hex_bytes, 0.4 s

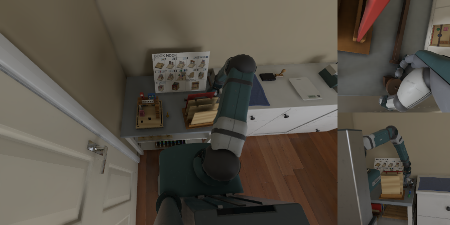R 368 862 605, 59 80 -11, -67 56 48, 31, tips 15 20 125, 22 66 96, 5 68 102. Base. Head -3 61. Camera 1651, 0 88 48, 100 0 0

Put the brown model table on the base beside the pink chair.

800800800800800800E9D7EF85F7F4800800800800800800800800800800800
